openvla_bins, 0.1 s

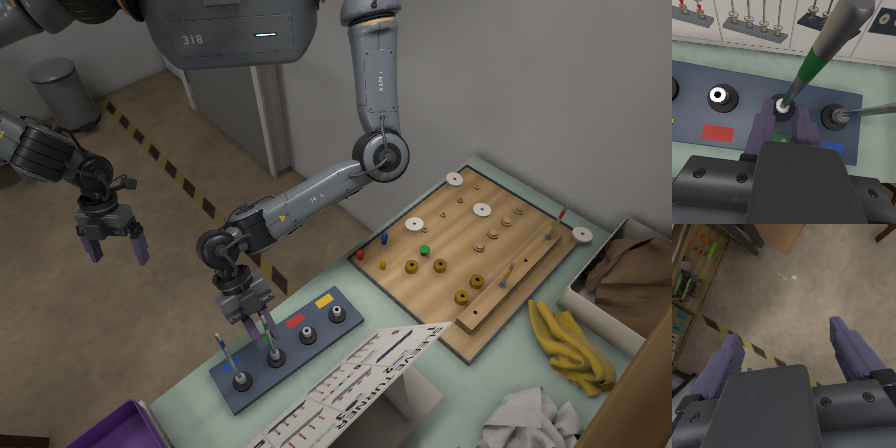R -464 69 915, 0 81 59, -100 -5 7, 94. L -137 229 851, 40 87 27, -79 48 -37, 22. Base. Camera 1632, -2 -64 -77

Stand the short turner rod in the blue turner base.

128 128 128 128 128 128 255 127 119 128 128 127 127 60 128 128 128
